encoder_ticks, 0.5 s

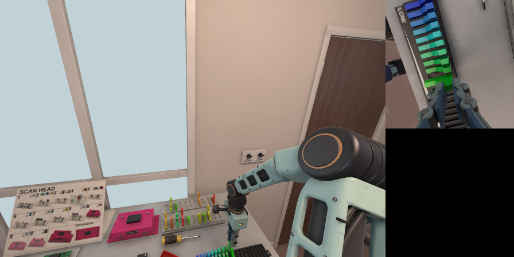R joints 61 30 47 125 -35 39 -79, 390 -136 114, 0 1 -100, 100 -1 0, 13. Torso joints 453. Base. Camera 11 117 757, 94 -18 -28, -19 -98 0
2740,2389,2580,3469,1652,2494,1148,13,453,0,0,2048

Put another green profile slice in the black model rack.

2701,2418,2537,3475,1610,2458,1187,8,453,0,0,2048
